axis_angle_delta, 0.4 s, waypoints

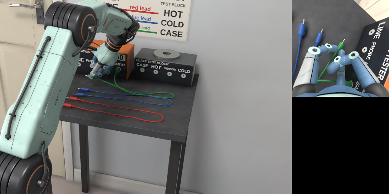R 549 189 843, -6 51 -86, 97 22 7, 12, tips 0 -15 141, -18 -10 95, -2 6 143. Camera -393 -497 1366, 80 38 -47, 46 -89 6

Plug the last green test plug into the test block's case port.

position: 0.7 -4.9 3.3; rotation: -0.01 0.04 -1.00 25.8; gripper: 1.4; thumb: 0.0 0.4 -0.4; index: 0.0 0.0 0.1; middle: 0.5 -1.3 -0.7
